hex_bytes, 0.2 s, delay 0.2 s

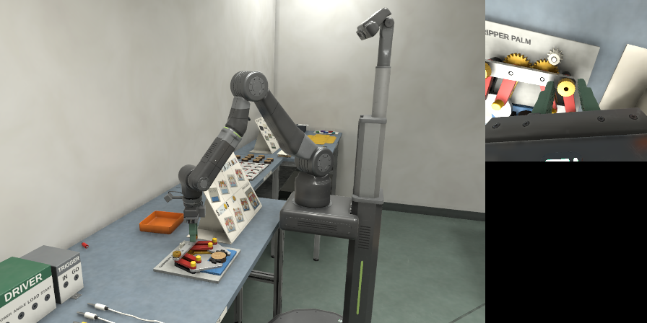R -176 583 1228, 1 100 0, 2 0 100, 36. Base. Camera 644, 0 24 97, 100 0 0

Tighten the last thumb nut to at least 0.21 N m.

7FF8038047FF7FC457ACA800800800
